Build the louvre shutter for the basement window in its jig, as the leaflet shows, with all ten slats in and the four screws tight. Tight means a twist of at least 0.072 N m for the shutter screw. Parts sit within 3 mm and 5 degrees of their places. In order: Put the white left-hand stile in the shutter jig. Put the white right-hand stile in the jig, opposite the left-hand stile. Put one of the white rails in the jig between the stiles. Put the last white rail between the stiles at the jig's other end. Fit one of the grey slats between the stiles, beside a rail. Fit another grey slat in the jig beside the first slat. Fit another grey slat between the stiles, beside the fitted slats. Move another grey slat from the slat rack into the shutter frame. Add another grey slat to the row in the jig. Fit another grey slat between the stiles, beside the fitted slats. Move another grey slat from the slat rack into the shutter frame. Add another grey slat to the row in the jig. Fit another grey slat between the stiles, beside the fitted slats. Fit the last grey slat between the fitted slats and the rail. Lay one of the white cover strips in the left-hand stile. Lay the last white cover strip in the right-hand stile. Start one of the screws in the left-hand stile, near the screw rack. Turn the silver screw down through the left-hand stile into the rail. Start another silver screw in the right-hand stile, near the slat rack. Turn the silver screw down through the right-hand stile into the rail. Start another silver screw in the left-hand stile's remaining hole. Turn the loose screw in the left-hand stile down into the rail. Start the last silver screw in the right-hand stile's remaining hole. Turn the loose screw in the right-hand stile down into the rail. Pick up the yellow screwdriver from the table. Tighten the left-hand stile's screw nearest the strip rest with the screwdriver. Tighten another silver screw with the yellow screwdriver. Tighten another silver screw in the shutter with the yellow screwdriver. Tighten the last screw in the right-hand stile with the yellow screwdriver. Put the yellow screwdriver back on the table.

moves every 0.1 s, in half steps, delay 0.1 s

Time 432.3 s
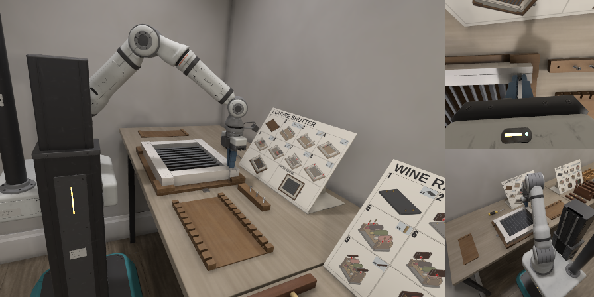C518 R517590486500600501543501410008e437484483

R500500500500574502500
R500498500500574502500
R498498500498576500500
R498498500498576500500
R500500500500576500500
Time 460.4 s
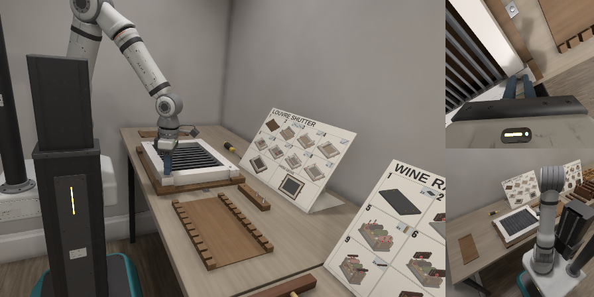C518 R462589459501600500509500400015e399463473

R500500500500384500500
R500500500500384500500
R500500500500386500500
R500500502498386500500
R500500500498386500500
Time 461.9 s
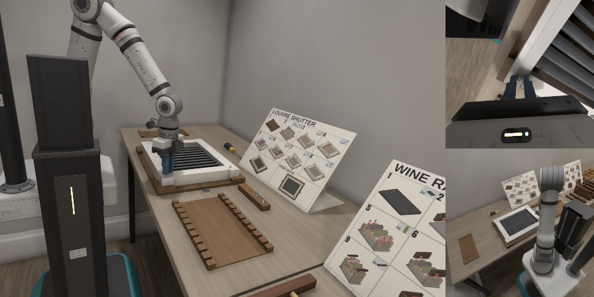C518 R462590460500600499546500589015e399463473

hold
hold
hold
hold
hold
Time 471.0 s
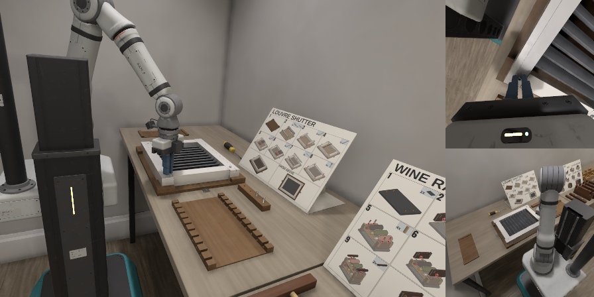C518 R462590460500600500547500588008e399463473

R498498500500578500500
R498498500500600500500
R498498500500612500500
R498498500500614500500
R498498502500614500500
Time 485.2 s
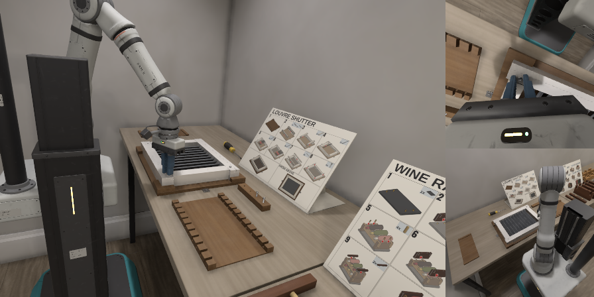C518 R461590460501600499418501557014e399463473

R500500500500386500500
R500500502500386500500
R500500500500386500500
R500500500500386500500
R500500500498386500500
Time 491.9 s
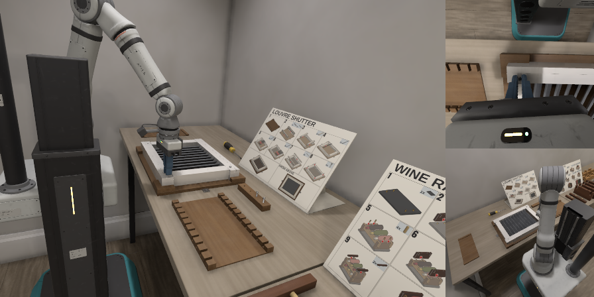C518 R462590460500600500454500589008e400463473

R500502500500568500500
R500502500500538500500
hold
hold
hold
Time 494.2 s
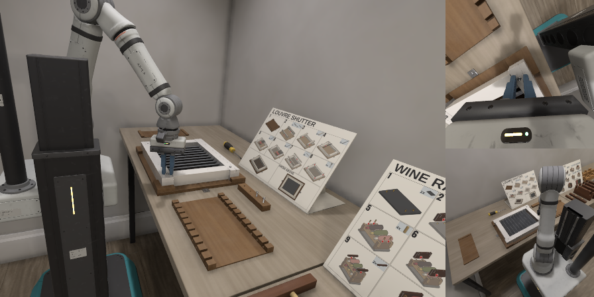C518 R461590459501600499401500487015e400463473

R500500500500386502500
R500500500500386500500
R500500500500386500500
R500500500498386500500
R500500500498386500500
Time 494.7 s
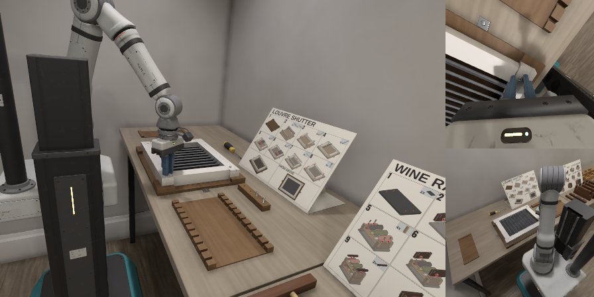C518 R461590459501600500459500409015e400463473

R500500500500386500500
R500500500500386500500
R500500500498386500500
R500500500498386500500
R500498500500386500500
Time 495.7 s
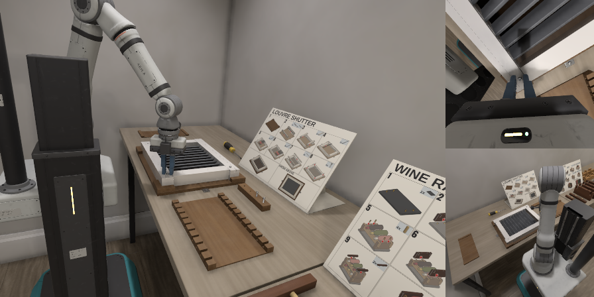C518 R462590459500600500600500505015e400463473

R500500500500384500500
R500500500500398500500
R500498500500420500500
R500500500500450500500
R500500500500478500500
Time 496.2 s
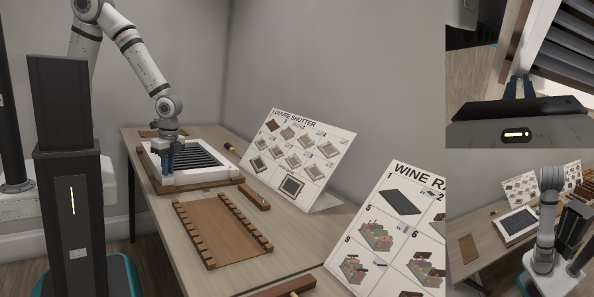C518 R462590460500600500556500583015e400463473

R498500502500494500500
hold
R500500500500500500485
hold
hold
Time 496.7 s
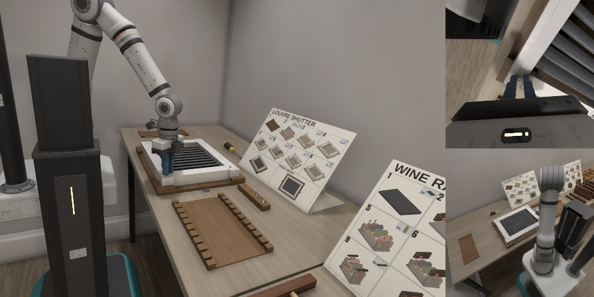C518 R462590460500600500548500588014e400463473

hold
hold
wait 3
R500498500500522500500
R500498500500550500500
R500500500500580500500
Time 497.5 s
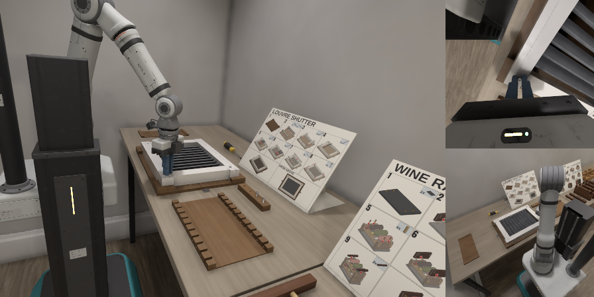C518 R462590460500600500552500585008e400463473

R500500500500600500500
R500500500500610500500
R500500500500614500500
R500500500500614500500
R500500500500614500500
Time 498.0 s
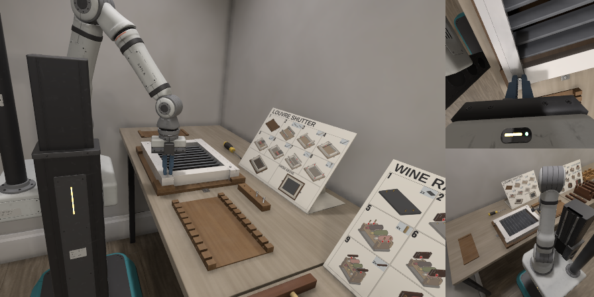C518 R463590459500600500599500515008e400463473

R500500500500614500500
R500500500500614500500
R500498500500614500500
R498498500500614500500
R498498500500616500500
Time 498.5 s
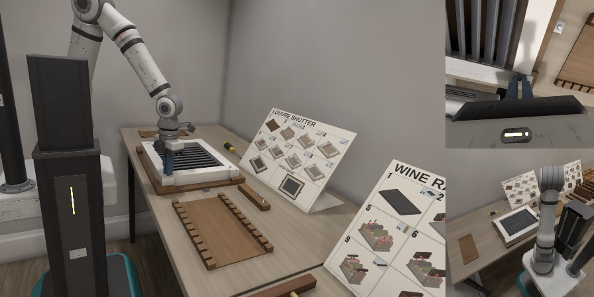C518 R462590459500600500565500424008e400463473

R498498500500616500500
R498498500500614500500
R500498500502608500500
R500498500502584500500
R500498500500558500500
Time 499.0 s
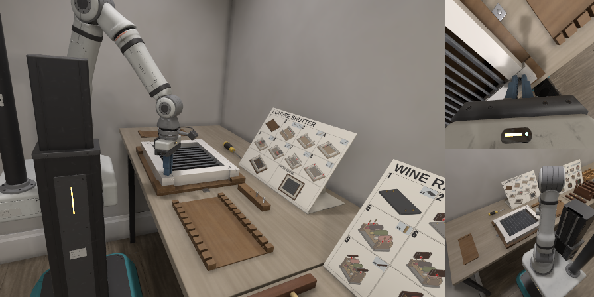C518 R461590459500600500470500405008e400463473

R500498500498542500500
R500498500500538498500
R500498500500538498500
R500498500500542500500
R500500500500568500500
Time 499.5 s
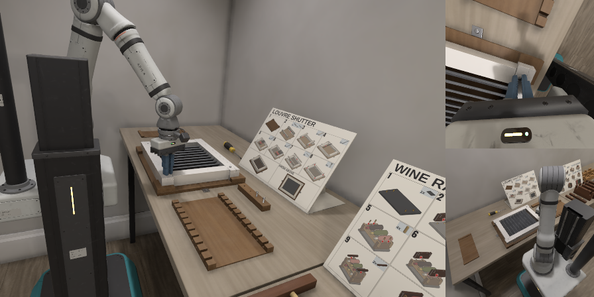C518 R461590459501600500436500423008e400463473

R500500500502590500500
R500498500500580500500
R500500500500484500500
hold
hold
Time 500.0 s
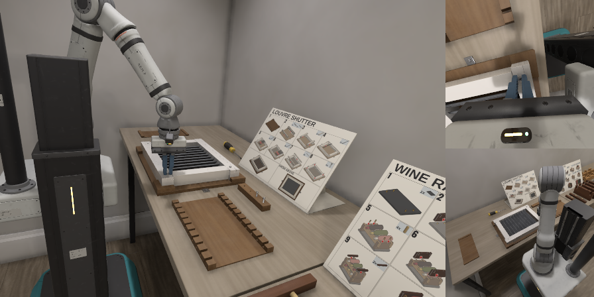C518 R461590459500600499408500461008e400463473

hold
hold
R500500500500500500515
R500500500500500500507
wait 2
R500498500500498500503
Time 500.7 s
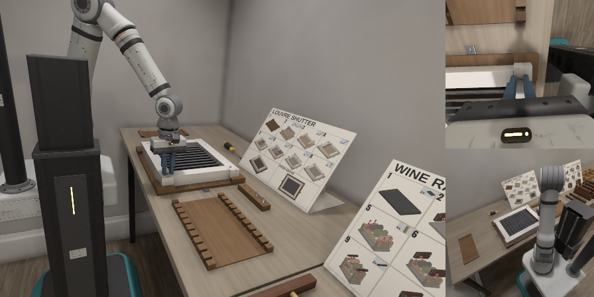C518 R461590459501600500413500451019e400463473

R500488500500490500500
R502478500500480500500
R504466499500470500500
R510460500500466500500
R524462498500462500500
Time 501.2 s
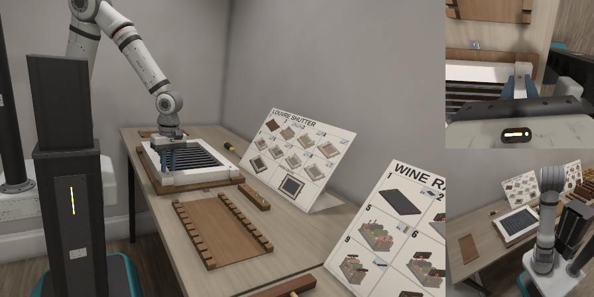C518 R462586459501600500420500440022e397462473

R538472495500456500500
R550486495500448500500
R558496494500442500500
R562500493500434500500
R563500491500426500500
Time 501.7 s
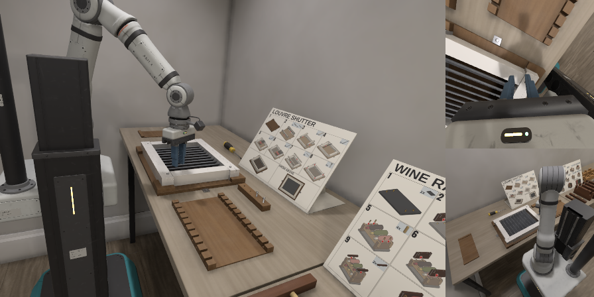C518 R472580457501600500452500412022e401463473

R563500491500418498500
R564500493500412498500
R564500493500406498500
R562500493500400498500
R562500493500398498500
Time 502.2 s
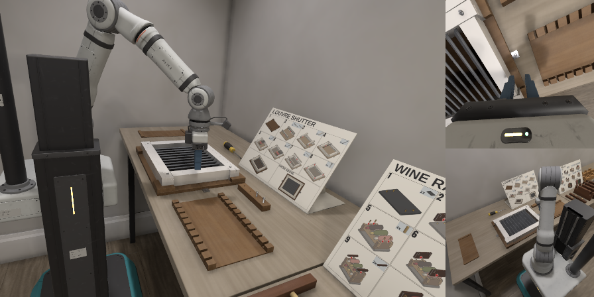C518 R489580455501600501524501403022e413469470

R562500493498396500500
R564500493498396500500
R562502493500398498500
R562500493500402498500
R562500493500408498500
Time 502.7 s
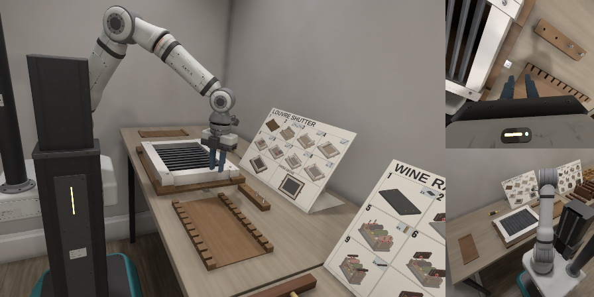C518 R506580453500600501592500461022e426476468

R564500493500414500500
R562500493500420500500
R562500493500428498500
R562502493500436498500
R559506491500446498500
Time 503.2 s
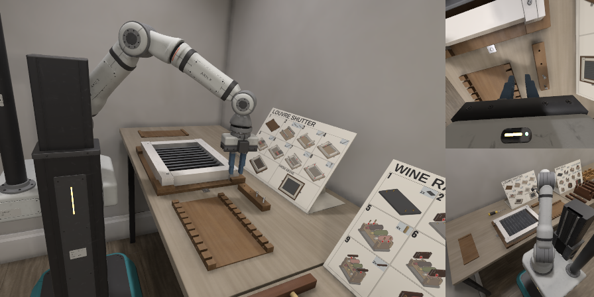C518 R522580451500600501594500534022e437485467

R555512492500452500500
R550524493500458500500
R542534496500464498500
R532540496500470498500
R524536498500474498500
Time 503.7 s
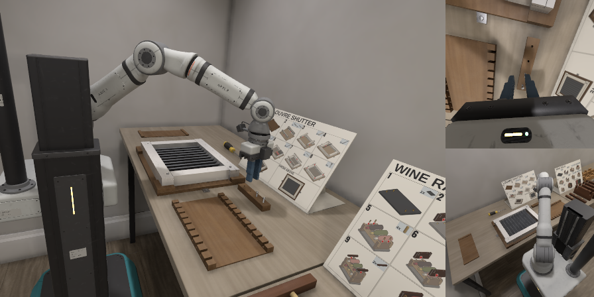C518 R536585449499600501572500570022e448497465

R518532497500484500500
R514522498
R506512499
hold
hold
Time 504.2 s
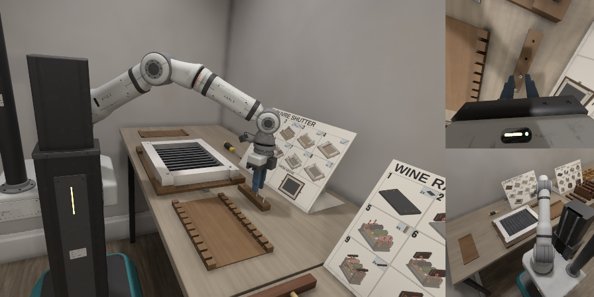C518 R540592449499600501562500578022e453503464

hold
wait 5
R500502500500500500495
R502504502
R502508502
R502510502
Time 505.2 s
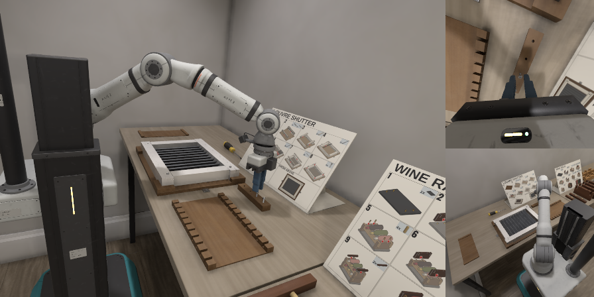C518 R540593449500600501563500578017e453504464

R500510500
R502510502
R502508502
hold
R500502500
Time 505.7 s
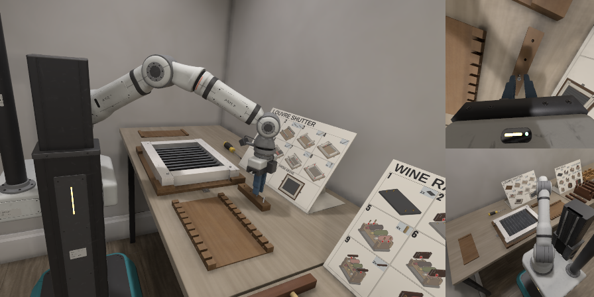C518 R541595449499600501563500578017e454505464

hold
hold
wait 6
R500498500500500500483
hold
hold
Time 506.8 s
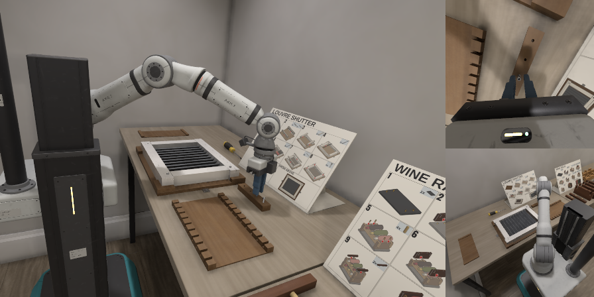C518 R541595449499600501563500578014e454505464

hold
hold
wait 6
R498490500
R498480500
R500474500
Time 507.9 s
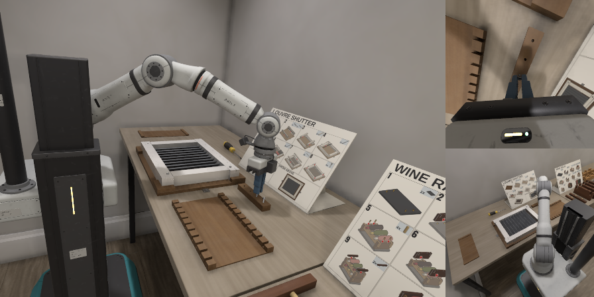C518 R540594449499600501563500578008e454505464

R500474502
R499470504500496500500
R495462507500492500500
R492448514500488500500
R488440523500486500500
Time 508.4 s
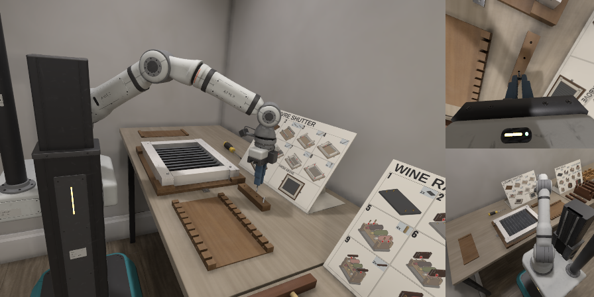C518 R540586450500600501560500580008e452502465

R477450543500482500500
R467466563500482500500
R459484578500480500500
R456494583500480500500
R452500584500480500500
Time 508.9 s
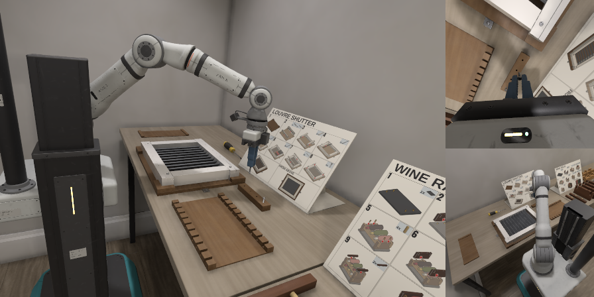C518 R533577464500600500546500589008e444491471

R450500584500482500500
R451498586500482500500
R453498586500480502500
R453498586500480502500
R452500584500480500500
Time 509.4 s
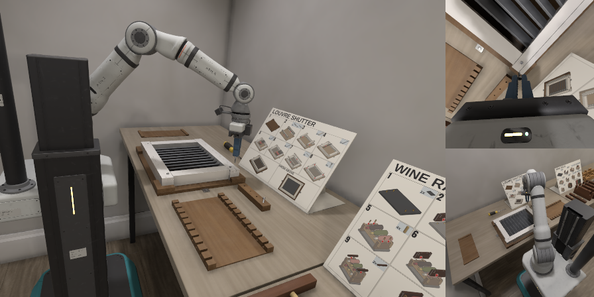C518 R520577487500600500530500595008e435482481

R452498584500480500500
R453498586502480500500
R453498586502482502500
R453498586500482502500
R454500585500480500500
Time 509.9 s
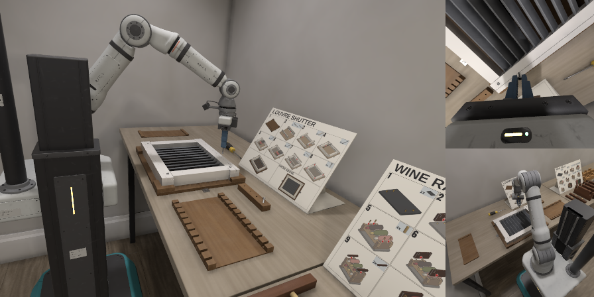C518 R510576507500600500514500599008e427477490

R455500587500480500500
R454498585500480500500
R454498585500482502500
R452498584502482502500
R453496586502480500500
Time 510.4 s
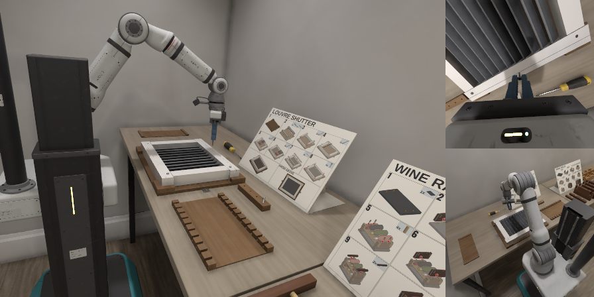C518 R497576531499600499495501600008e421474499

R453496586502480500500
R454498585500480500500
R454500585500482500500
R454502583500482500500
R460512570500486502500
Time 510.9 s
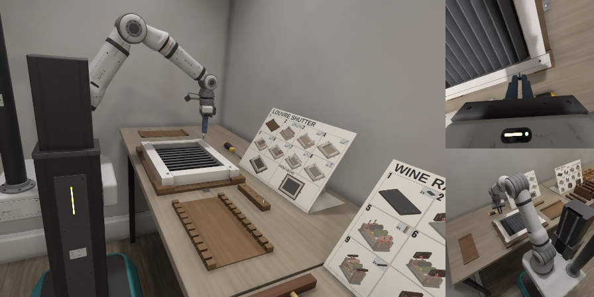C518 R486576552500600500480500598008e416474508

R471522554502490502500
R482530536
R488528523
R494518509500500500500
hold
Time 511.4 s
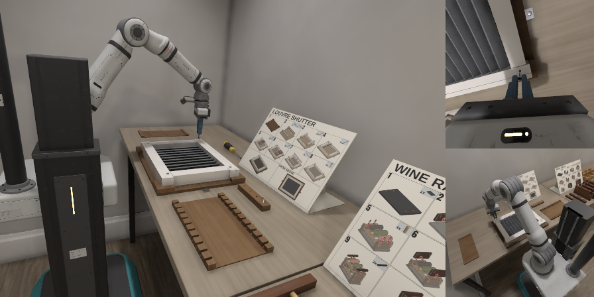C518 R479582565499600500472500596008e416476514

R500500500
hold
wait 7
R498502498
R498504498
R500504500
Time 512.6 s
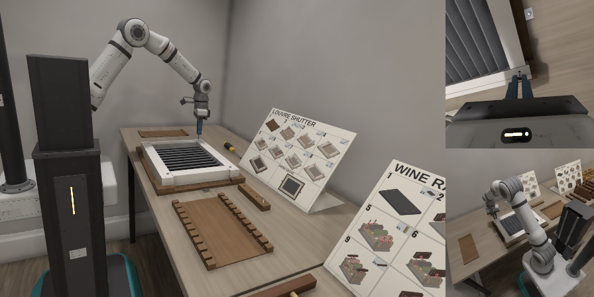C518 R479582565500600500472500596008e416476515

R500504500
R500504500
R500504500
R500504500
R500504500
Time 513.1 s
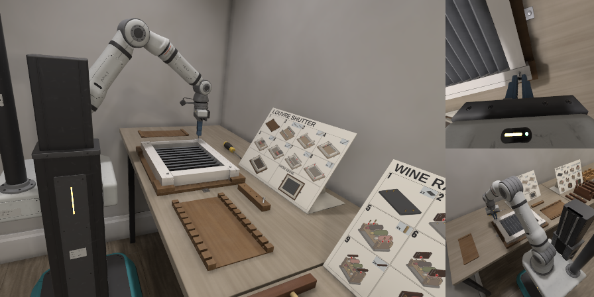C518 R479583565500600500472500596008e416477515

R500506498
R500508498
R500508500
R500508500
R500508500
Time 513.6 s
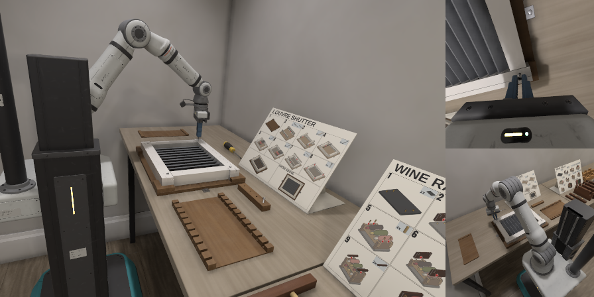C518 R479585565499600500472500596008e417477515

R500510498
R500508498
R500508500
R500508500
R500506500
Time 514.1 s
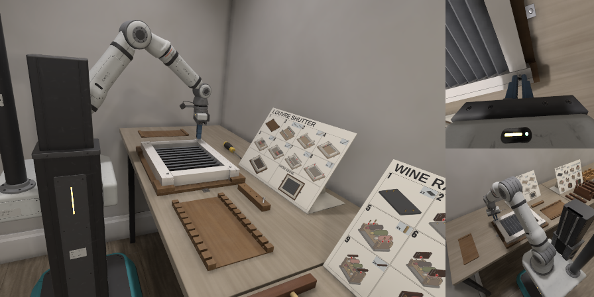C518 R479588565499600500472500596008e417478516

R500504500
hold
R500502500
hold
R500502500
hold
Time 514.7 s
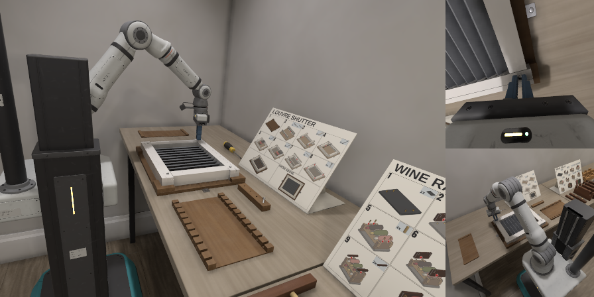C518 R479588565500600500472500596008e418478516

R500502500
R500502500
hold
R500502500
R500504500
hold
R500500500
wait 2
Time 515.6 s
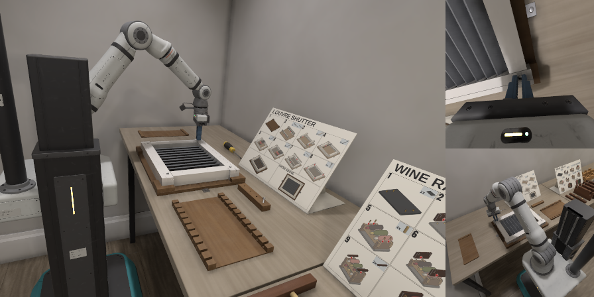C518 R479589565500600500472500596008e418478516

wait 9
R500502500500504500500
R500502500500522500500
R500502500500546500500
R500502500500576500500
R500502500500600500500
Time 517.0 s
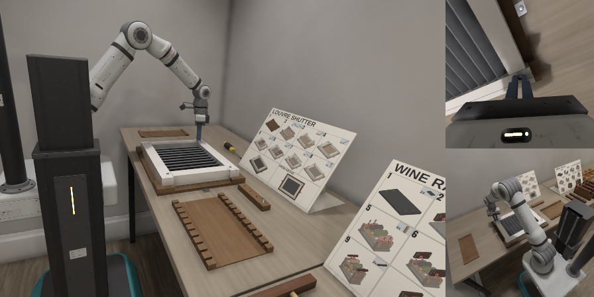C518 R479589565500600500494500600008e418478516

R500500500500610500500
R500498500498612500500
R500498500498612500500
R500498500500612500500
R500498500500612500500
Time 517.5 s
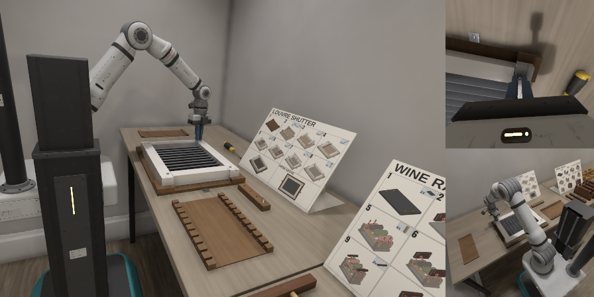C518 R479589564500600500580500560008e418479516

R500498502500612500500
R500498502500612500500
R502496502500612498500
R502496502500612500500
R502498502502612500500
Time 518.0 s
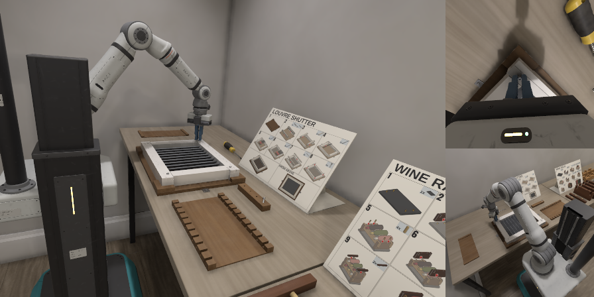C518 R479589563500600499597500475008e418479516

R502498502502612498500
R502498502500612498500
R504498501500612498500
R504498501500612498500
R504498499502612498500
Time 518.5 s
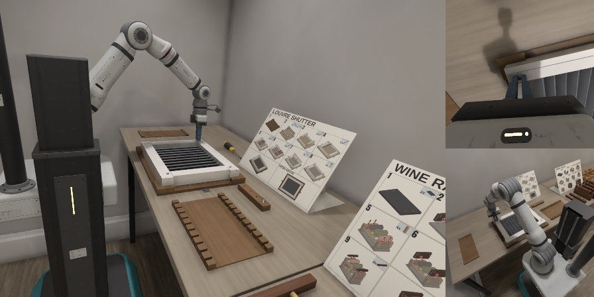C518 R478589563500600499521499402008e418479517

R504498499502612498500
R504498499500614498500
R504498499500614500500
R504496499500612500500
R504496499500612498500
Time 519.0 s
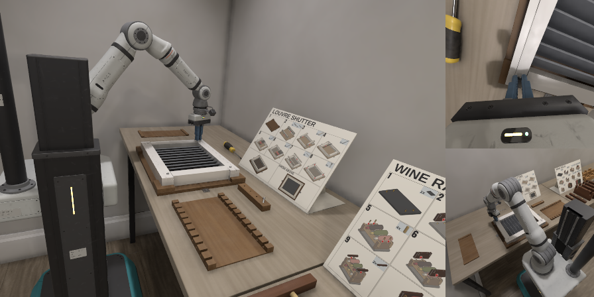C518 R478590564499600500429499430008e418479516

R504498499500612498500
R502498498500612498500
R502498498500612498500
R502498498500608498500
R502496498500590500500
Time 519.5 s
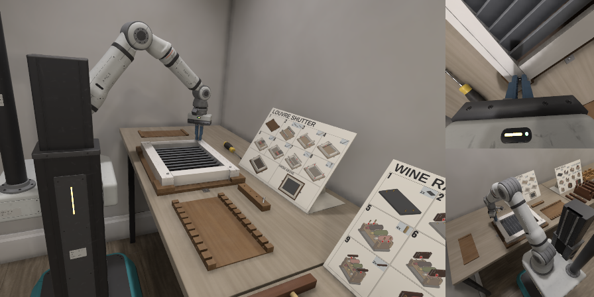C518 R478590565500600500402500522008e418479516

R502496498500566500500
R500498498500536500500
R500498498
R500498498498502500500
hold
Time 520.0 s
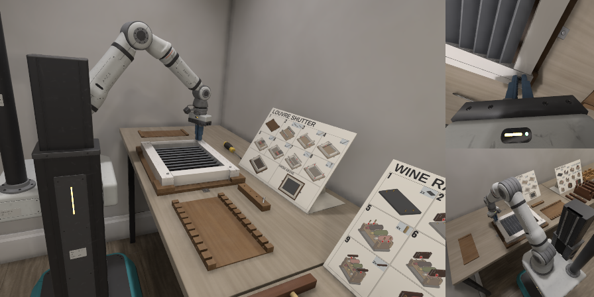C518 R478589565500600500419500559008e418479516

hold
R500496498500500500514
R500496498500500500507
hold
hold
hold
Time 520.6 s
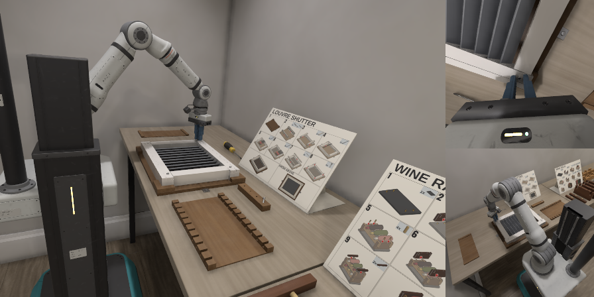C518 R478589564499600500419500559015e418478516

R500502502
R500502500500496500500
R500502500500478500500
R500500500500454500500
R500500500500422500500
R500500500500400500500
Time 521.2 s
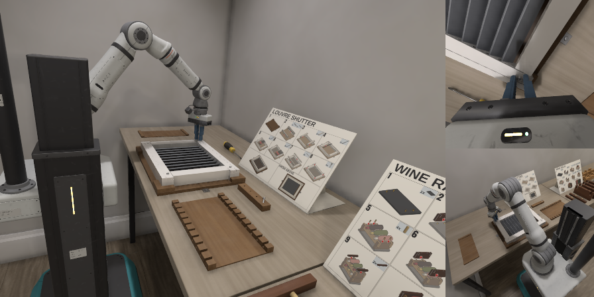C518 R478589564500600500411500545015e418479516

R500500500500388500500
R500500500500386500500
R500500500500386500500
R500500500500386500500
R500498500500386500500
